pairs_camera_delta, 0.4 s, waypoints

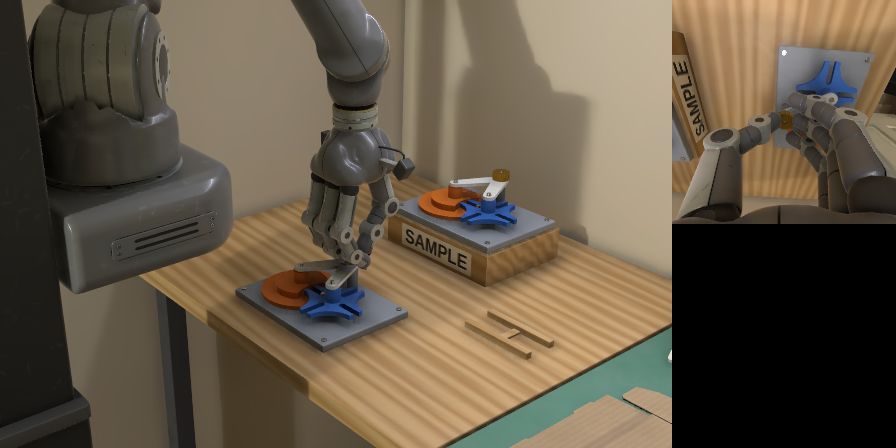R 28 29 1398, 2 91 40, -77 27 -58, 14, tips 0 -16 174, 30 13 176, 0 22 179, -30 14 177. Base. Camera 674, -1 -91 -41

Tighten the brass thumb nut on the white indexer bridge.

position x=-5 y=+3 z=+5 rotation rx=+0.1 ry=+22.4 rz=+10.6 grip=-14 thumb thumb_x=+0 thumb_y=-1 thumb_z=+1 index index_x=+0 index_y=+2 index_z=+1 middle middle_x=+0 middle_y=-6 middle_z=-2 ring ring_x=+0 ring_y=+2 ring_z=+0 | base forward=+0 left=+0 turn_left=+0.0
